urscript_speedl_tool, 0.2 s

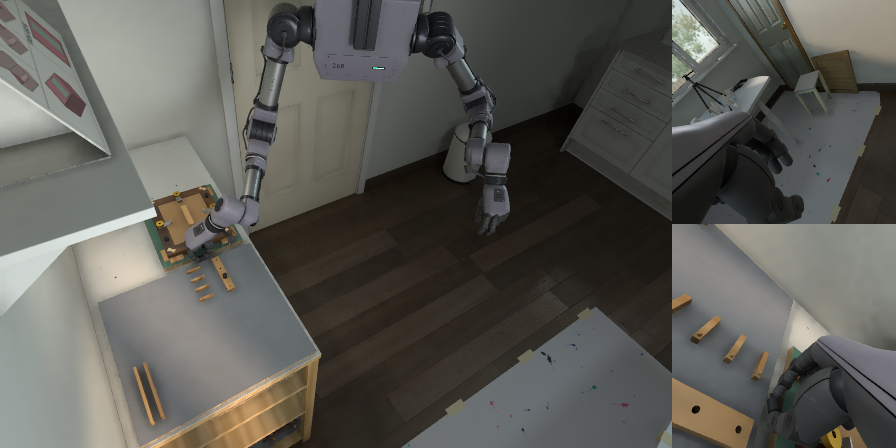R -358 1114 854, -8 99 11, -92 -3 -40, 6, tips 15 31 124, 22 60 125, 5 44 68, -12 41 61, -27 38 54. L 533 940 895, -1 100 -1, -4 1 100, 34, tips 15 -23 124, 23 -71 125, 5 -71 125, -11 -40 66, -27 -38 60. Base. Camera 1142, 6 73 68, 100 -8 0

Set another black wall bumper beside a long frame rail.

speedl(in_tool([-0.015, 0.000, -0.089, 0.00, 0.00, 0.00]), a=5) # right
rq_move(251) # right
set_thumb([-0.001, 0.005, -0.002]) # right
set_index([-0.001, -0.008, -0.001]) # right
set_middle([0.000, 0.000, 0.000]) # right
set_ring([0.000, 0.000, 0.000]) # right
set_little([0.000, 0.000, 0.000]) # right
speedl(in_tool([0.000, 0.000, 0.000, 0.00, 0.00, 0.00]), a=5) # left
rq_move(165) # left
set_thumb([0.000, 0.000, 0.000]) # left
set_index([0.000, 0.000, 0.000]) # left
set_middle([0.000, 0.000, 0.000]) # left
set_ring([0.000, 0.000, 0.000]) # left
set_little([0.000, 0.000, 0.000]) # left
set_base([0.000, 0.000, 0.00])
